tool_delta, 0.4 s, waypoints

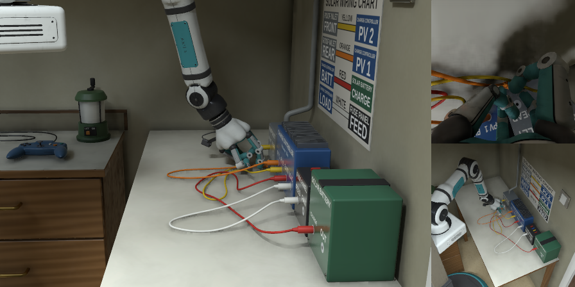R 109 448 1332, 58 82 2, 82 -58 4, 26, tips 0 28 100, 26 -8 108, 12 13 147, -12 13 147, -25 -8 109. Base. Camera 456, 0 28 96, 100 0 0

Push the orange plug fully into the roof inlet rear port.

R499508486501500500484t500500500i500500500m491498496r511495495l501500500 B500500500
